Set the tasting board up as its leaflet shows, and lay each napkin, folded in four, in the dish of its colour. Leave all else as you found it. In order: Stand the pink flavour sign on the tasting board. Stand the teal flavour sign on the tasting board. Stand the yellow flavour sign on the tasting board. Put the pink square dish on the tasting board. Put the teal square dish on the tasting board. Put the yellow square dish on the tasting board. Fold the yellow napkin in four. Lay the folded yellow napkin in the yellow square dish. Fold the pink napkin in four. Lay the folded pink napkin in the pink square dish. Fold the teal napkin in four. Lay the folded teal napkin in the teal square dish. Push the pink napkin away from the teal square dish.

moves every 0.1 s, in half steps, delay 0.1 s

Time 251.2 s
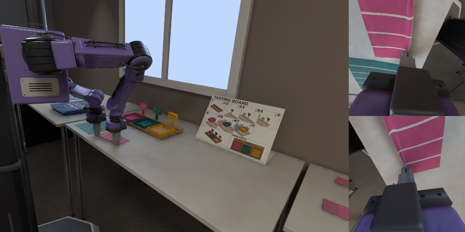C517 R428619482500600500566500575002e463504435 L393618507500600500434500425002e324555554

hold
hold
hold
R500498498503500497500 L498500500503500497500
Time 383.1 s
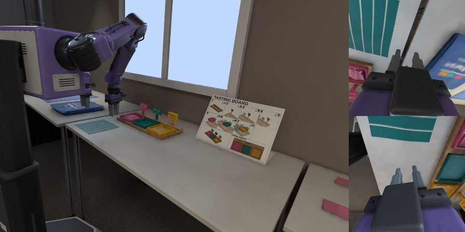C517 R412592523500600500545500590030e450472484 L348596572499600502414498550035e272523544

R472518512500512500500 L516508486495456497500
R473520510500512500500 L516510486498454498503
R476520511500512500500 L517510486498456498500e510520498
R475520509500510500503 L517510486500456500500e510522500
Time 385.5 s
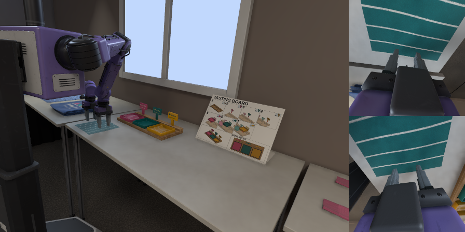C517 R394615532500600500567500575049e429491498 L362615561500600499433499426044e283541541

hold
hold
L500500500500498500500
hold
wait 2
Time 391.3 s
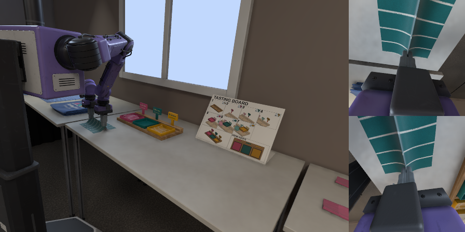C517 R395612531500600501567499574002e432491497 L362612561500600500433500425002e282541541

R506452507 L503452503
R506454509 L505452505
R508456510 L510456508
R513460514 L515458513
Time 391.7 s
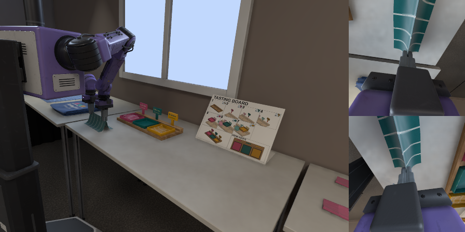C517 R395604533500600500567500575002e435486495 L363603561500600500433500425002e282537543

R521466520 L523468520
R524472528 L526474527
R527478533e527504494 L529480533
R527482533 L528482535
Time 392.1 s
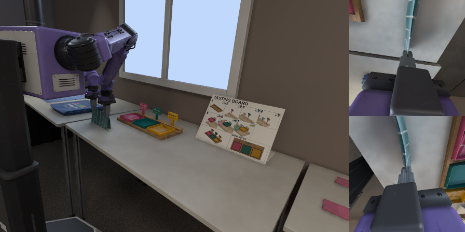C517 R399598536500600500567500575002e438482494 L367598565500600500433500425002e285535545

R527486533 L528484535
R527486531 L525488531
R521490524 L520490526
R516492517 L516494519
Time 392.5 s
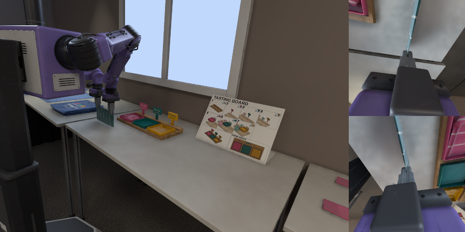C517 R404595542500600500567500575002e442484493 L372595571500600500433500425002e290534548

R510496508
hold
L500498500
hold
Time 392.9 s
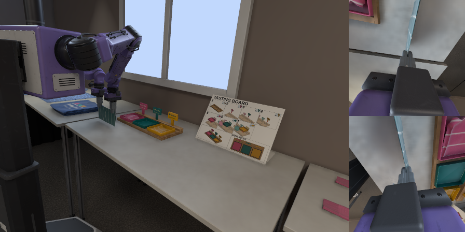C517 R405594543500600500567500575002e443484493 L373595572500600500433500425002e293533548

hold
L500500500
hold
hold
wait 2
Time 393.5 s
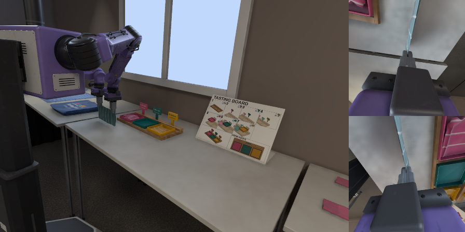C517 R405594543500600500567500575002e443484493 L373594572500600500433500425002e293533548

Re506506499
R500500498e528524496
Re549548492
R500500500e563568489
Re564580484
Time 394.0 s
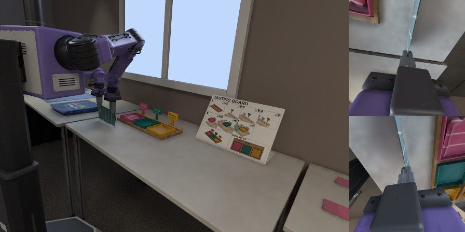C517 R405594543500600500567500575002e446487492 L373594572500600500433500425002e293534548

Re559588481
Re553592479
Re542598477
Re531598475
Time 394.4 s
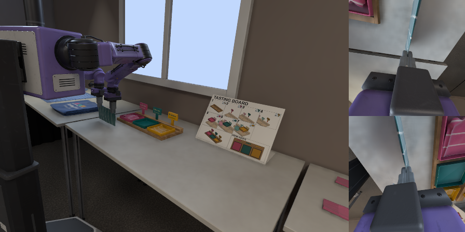C517 R405594543500600500567500575002e457502489 L373595572500600500433500425002e293534548

Re523594475
R500504498502500500500 L498502498502500498500
R497512495503500497500e504538489 L495510495503500497500
R490516490507500492500e499516496 L490516492507500494500
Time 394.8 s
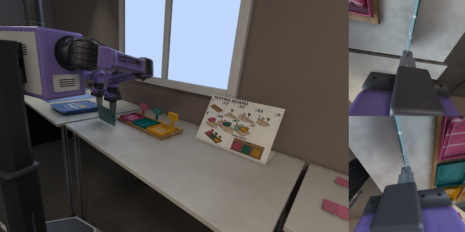C517 R405595543500600500567500574002e461517485 L373595572500600500433501425002e293534548

R485520485510500492500e496510501 L485522489509500492500
R482524481514500489500e495506503 L484526483512500489500
R484522481516500486500 L482522481516500486500
R481520479517500484500 L481520477517500486500
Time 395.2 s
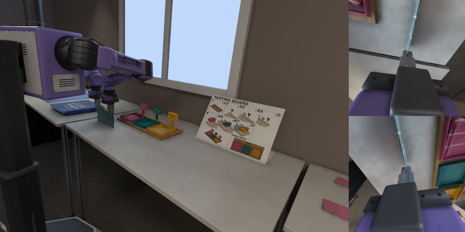C517 R403598541505600506567492574002e461520485 L371598570505600506434508426002e288536546

R480516476519500484500 L479520476519500484500
R478514474519500484500 L478518474519500484500
R480516474519500484500 L478518474519500484500
R482518475517500484500e480508510 L479518476517500484500
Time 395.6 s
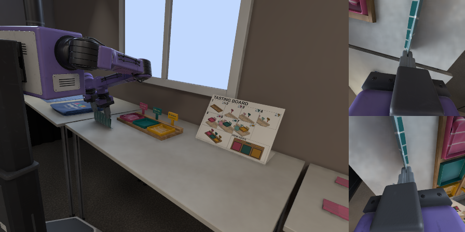C517 R399601537515597517565477572002e459519486 L367602566515597517435522427002e279538541

R483520477517500484500 L481520477517500484500e452508465
R481520477516500486500 L481520477517500484500
R481520477517500486500 L480522476517500486500
R480520476517498486500 L480522476517500486500
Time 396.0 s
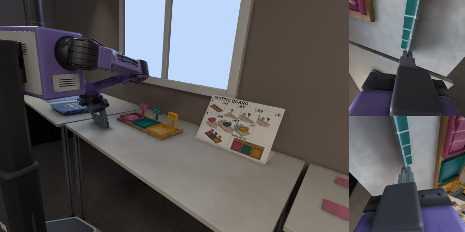C517 R396605533524593527562464570002e455521488 L364605562524593526438536430002e270539536

R480522476517500484500 L480522476516500486500
R481524477515500485500 L481522477516500486500
R481526477516500486500 L481522477516500486500
R481528479514500487500 L481526477516500486500
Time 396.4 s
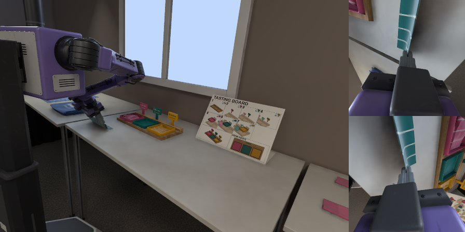C517 R393608529532588535559452566002e449522491 L360609558531588535441547434002e263538531

R483528479516500486500e460526506 L481526477516500486500
R484526481516500486500 L482526481516500486500
R484526481516500486500 L484524483516500486500
R483528479514500489500 L485526485514500489500
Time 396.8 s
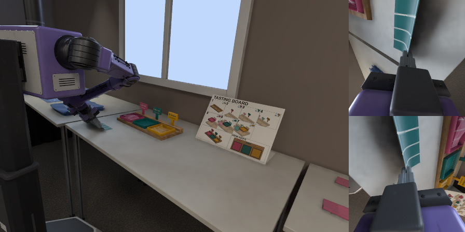C517 R390613526539582543554442561002e442526493 L357613555538582543446557439002e259537526

R484524481510500492500 L485522485512500491500
R484518483507500494500 L486518484
R489512486 L491510486503500497500
hold
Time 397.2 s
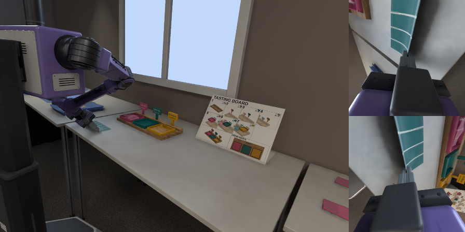C517 R387617523542577548551436557002e435530494 L355617553542577547448564443002e256537523

R497502497
hold
L500500500
hold
R500500500500500500515 L500500500500500500515
R500498500500500500504 L500500500500500500504
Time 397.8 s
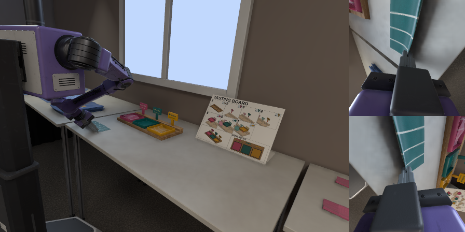C517 R386618522543577548551436557002e434531494 L354617551543577548449564443002e256537522

R500500498500500500494 L500500500500500500492
R502496502 L500498502
R505496503500500500504 L503496503500500500504
R505494505
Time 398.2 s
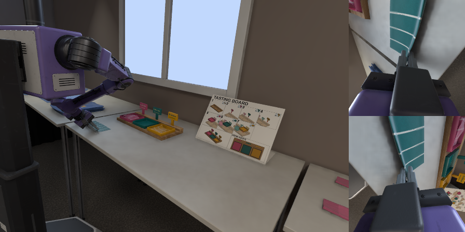C517 R386617522543576548551436557008e434531494 L354617552543577548449564443008e256537522

R505496505500500500503 L505496503
R503496503 L505496503
R502496502
L502498502
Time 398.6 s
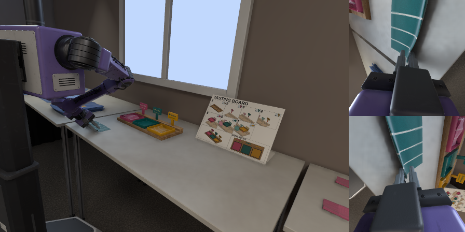C517 R387617523543577548551436557015e435530494 L355617552543577548449564443013e256537523

L500500500500500500505
L500500500
L500500500
L500500500500500500497
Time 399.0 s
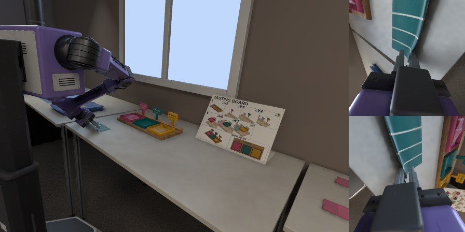C517 R387616523543576548551436557015e435530494 L355616552543577548449564443018e256537523

hold
hold
R497498495 L497496497
R492496490e500506500 L492494491
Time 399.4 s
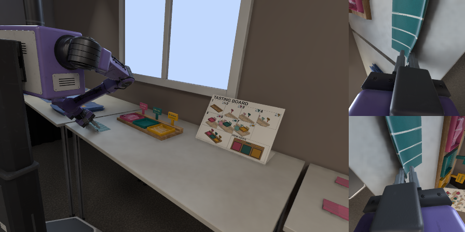C517 R387616523543576548551436557015e435530494 L355616552543577548449564443015e256537523

R488492484e500506500 L486490484
R486486481498500500500 L484486481500500500504
R486482481497500503500 L485482479498500500500
R486480481 L486482481497500503500
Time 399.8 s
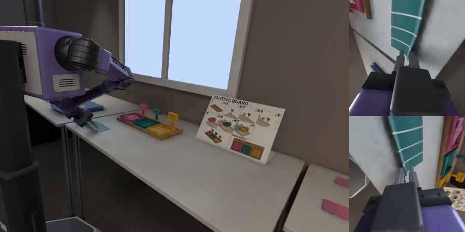C517 R385615521543577548551436557015e434531494 L353614550543577548449564443019e254536522

R486482483497500503500 L488482482497500503497
R487482486497500503500 L489484488497500503500
L494490491
hold
